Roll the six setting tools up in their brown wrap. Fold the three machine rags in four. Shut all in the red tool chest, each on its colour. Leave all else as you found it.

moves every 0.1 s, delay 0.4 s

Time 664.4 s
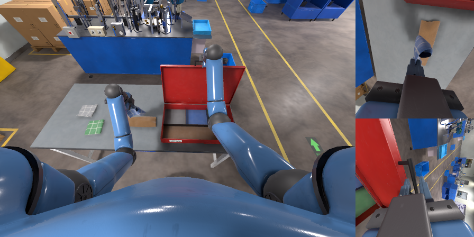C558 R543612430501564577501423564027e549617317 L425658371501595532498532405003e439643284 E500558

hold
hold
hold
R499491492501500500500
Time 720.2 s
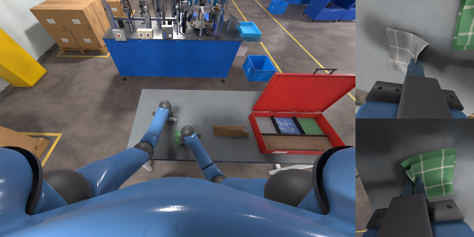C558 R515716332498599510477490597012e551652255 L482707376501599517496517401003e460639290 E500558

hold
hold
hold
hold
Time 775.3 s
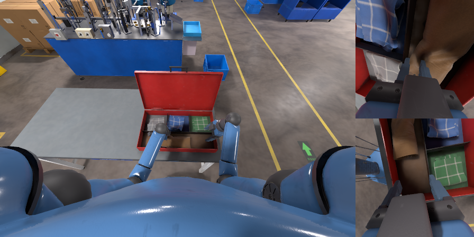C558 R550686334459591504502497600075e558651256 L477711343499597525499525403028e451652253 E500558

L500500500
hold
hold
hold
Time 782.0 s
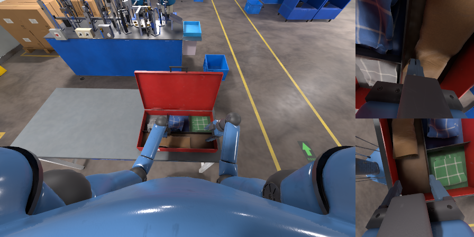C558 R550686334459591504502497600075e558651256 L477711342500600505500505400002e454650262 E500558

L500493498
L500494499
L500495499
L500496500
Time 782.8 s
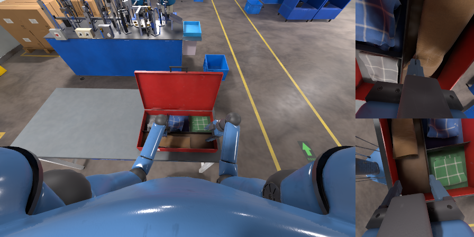C558 R550686334459591504502497600075e558651256 L478705341500600505500505400002e453650261 E500558

L500495498
L500494498
L500493498
L501493497
L501493497
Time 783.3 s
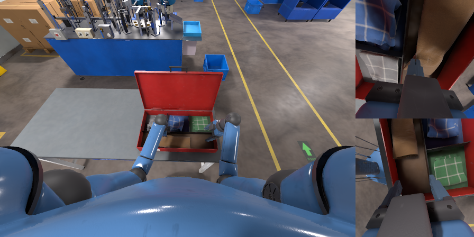C558 R550686334459591504502497600075e558651256 L478704341500600505500505400002e453650261 E500558

L501493497
L501493497
L501493497
L501492496
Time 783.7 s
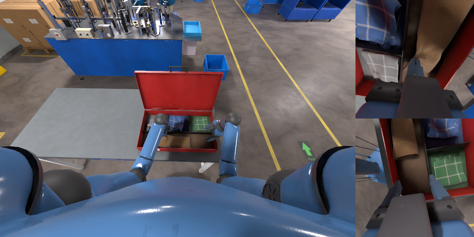C558 R550686334459591504502497600075e558651256 L478701340500600505500505400002e453650261 E500558

L501493495
L502493495
L502493495
L502494495
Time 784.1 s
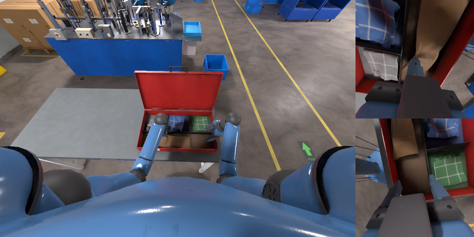C558 R550686334459591504502497600075e558651256 L478698339500600505500505400002e453651260 E500558

L502495495
L502496496
L501496497
L500496497
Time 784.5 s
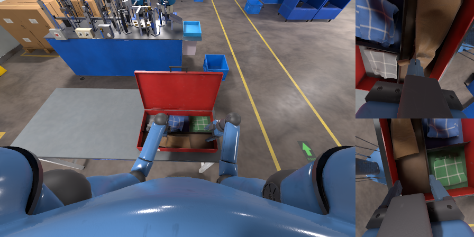C558 R550686334459591504502497600075e558651256 L479695336500600505500505400002e453651259 E500558

hold
hold
hold
hold
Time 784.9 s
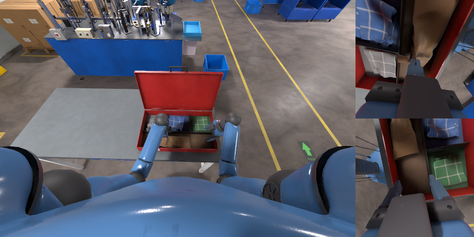C558 R550686334459591504502497600075e558651256 L480693335500600505500505400002e453651258 E500558

hold
hold
L501498498
L502497496501500500500
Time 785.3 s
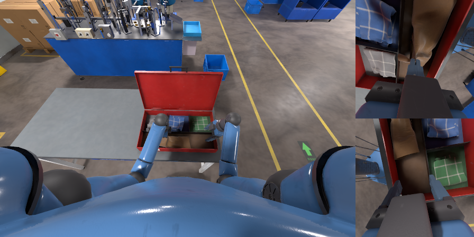C558 R550686334459591504502497600075e558651256 L480693334500600505500505400002e453651258 E500558

L502497495502500500500
L502496494502500500500
L503496493502500500500
L503496493502500500500
L503496493502500500500
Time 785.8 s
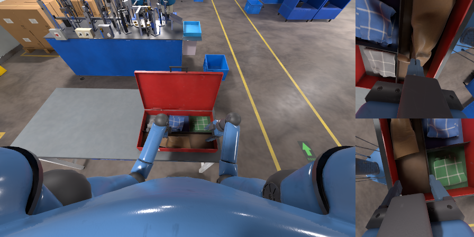C558 R550686334459591504502497600075e558651256 L480692333500600505500505400002e453651257 E500558

L503497493502500500500
L502498493
L502498493502501500500
L502498493
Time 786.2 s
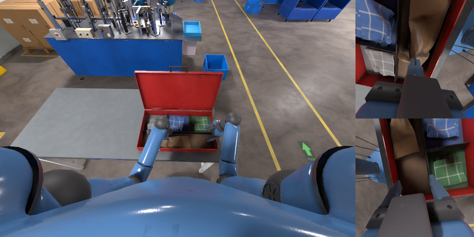C558 R550686334459591504502497600075e558651256 L482691331500600509500509400002e452652254 E500558

L502498493502500499500
L503498493503500499500
L503499493502500500500
L502498493502500500500
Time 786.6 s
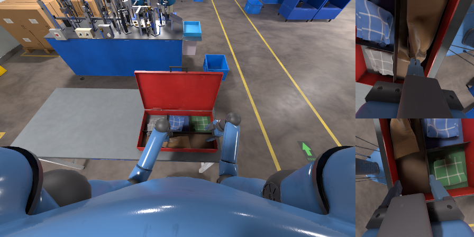C558 R550686334459591504502497600075e558651256 L483690328500599512499512401002e451652250 E500558

L502498493502500500500
L502499493502500500500
L502499492502500500500
L502499492502500500500
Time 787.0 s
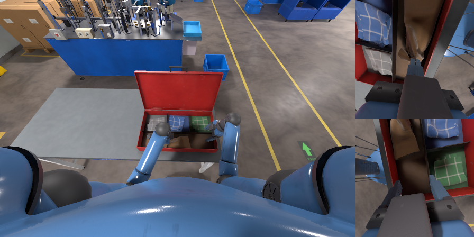C558 R550686334459591504502497600075e558651256 L484689325500599515499515401002e449652247 E500558

L502499494502500500500
L501500495502500500500
L500500496
hold
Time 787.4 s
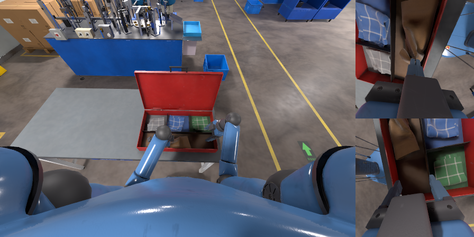C558 R550686334459591504502497600075e558651256 L485689322500598518499518402002e447652243 E500558

hold
hold
hold
R492500503500497500496 L500500500500500498500
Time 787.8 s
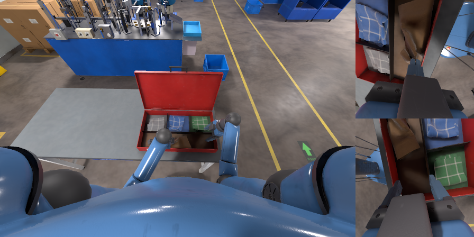C558 R550686334459591504502497600075e558651256 L485689319500598521499521402002e446652241 E500558

R483501506500493500490 L500500500500501496500
R477501509499490500500 L499499501501501495500
R473501510499489501483 L499499501501501495500
R471502509499488501500 L499500501500501494500
R471504507499488501494 L499500501500501494500
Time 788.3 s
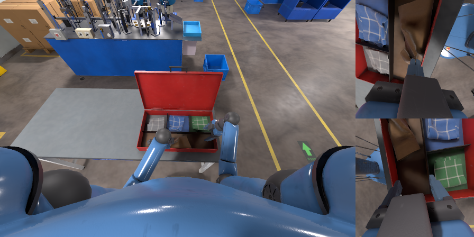C558 R548686335459591502498497600075e558651257 L485689319502598520499520402002e446652240 E500558

R470504504499488501500 L499499501500501494500
R470504502499488501496 L499499501500501494500
R471504499499489501500 L499500500500501494500
R471505498499490501497 L499500500501502494500
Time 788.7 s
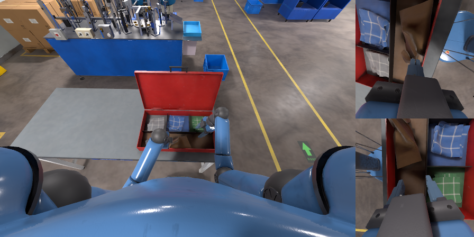C558 R536687339459591493480499598053e557650264 L485689320510597521499521402002e445652238 E500558

R471506496498490502500 L500499500501501495500
R471507495498490503497 L500499500500501495500
R471509493498491502500 L500500500500501494500
R471510492498491502497 L499500500500501495500
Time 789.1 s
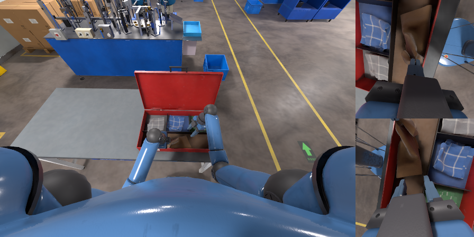C558 R522689339460590484463500593045e554649269 L485689320519596520500521402002e445652236 E500558

R474509491498491502500 L499499500500501495500
R478508490499492502500 L500499500500501496500
R483506492499494502500 L500499500500501497500
R488504494499496501500 L500499500500501497500
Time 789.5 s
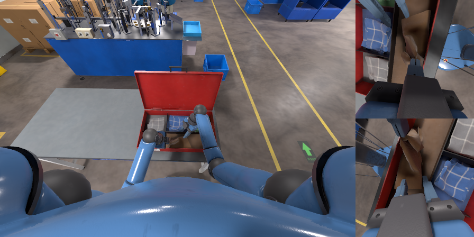C558 R509693337460588475450502586039e550648273 L484689320528594520500521402002e445651234 E500558

R494502497
R498501499500500500503
hold
hold
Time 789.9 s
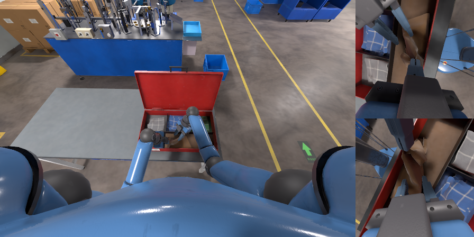C558 R500697333461587469440502580039e547647275 L484689321533592520499521402002e445651233 E500558

R501499500500500500496
hold
hold
R500500500500500500506
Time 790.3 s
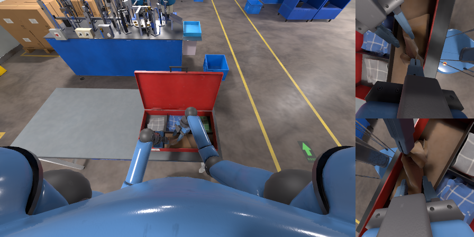C558 R499697332462587468440503580042e546647275 L484689321534592520499521402002e445651233 E500558

hold
hold
R499500499
R499502499
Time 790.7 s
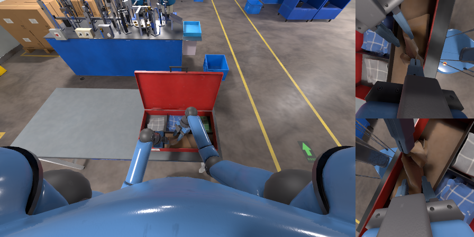C558 R499697333462587468440503580038e546647275 L484689321534592520499521402002e445651233 E500558

R499503499
R498504498
R498505498
R498505498
R498504498
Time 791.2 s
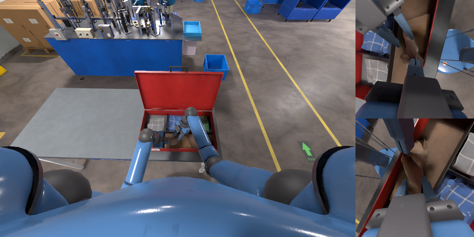C558 R499698332462587468440503580038e546647275 L484689321534592520499521402002e445651233 E500558

R498504497
R498504498
R498504498
R498504498
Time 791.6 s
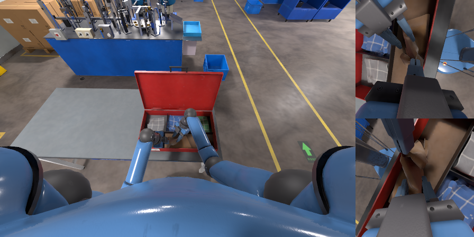C558 R498700332462587468440503580038e546647275 L484689321534592520499521402002e445651233 E500558

R498504497500500500504
R498504497
R498504497
R498504497
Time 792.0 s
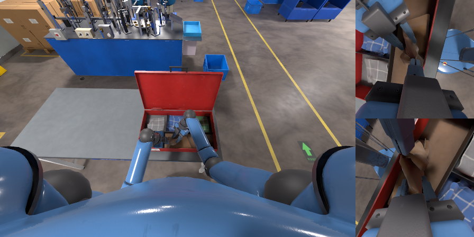C558 R497702331462587468440503580038e546647274 L484689321534592520499521402002e445651233 E500558

R498504498
R499503498501500500497
R499502499
hold
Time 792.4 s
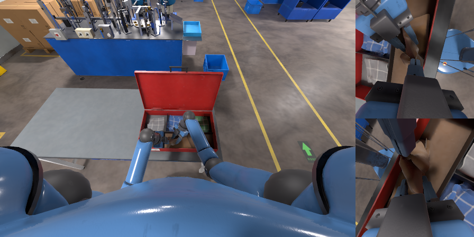C558 R496704329462587468440503580042e546647273 L484689321534592520499521402002e445651233 E500558

hold
hold
hold
hold
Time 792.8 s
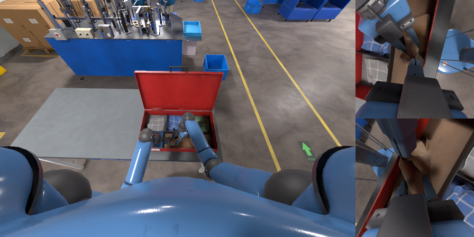C558 R495705329462587469440502580042e546647272 L484689321534592520499521402002e445651233 E500558

R500500499500500500493
hold
R500500500500500500493
hold
R500499500500500500494
hold
